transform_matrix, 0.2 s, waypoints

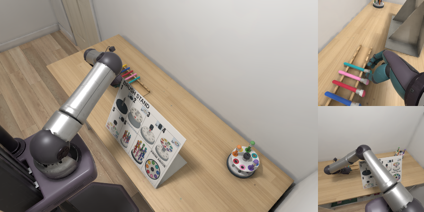R 534 359 900, 48 15 -86, 0 -99 -17, 21, tips 15 29 125, 23 64 125, 6 64 125, -10 40 66, -21 40 59. Base. Camera 114 -480 1836, 39 48 -79, 78 -63 0
matrix: 0.876 0.002 0.482 0.534 -0.079 -0.986 0.149 0.359 0.475 -0.169 -0.864 0.900; gripper: 0.021; thumb: 0.015 0.029 0.125; index: 0.023 0.064 0.125; middle: 0.006 0.064 0.125; ring: -0.010 0.040 0.066; little: -0.021 0.040 0.059
base: 0.000 0.000 0.000

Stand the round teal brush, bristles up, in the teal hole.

matrix: 0.880 0.004 0.475 0.533 -0.077 -0.986 0.151 0.359 0.469 -0.169 -0.867 0.898; thumb: 0.014 0.029 0.125; little: -0.022 0.040 0.059
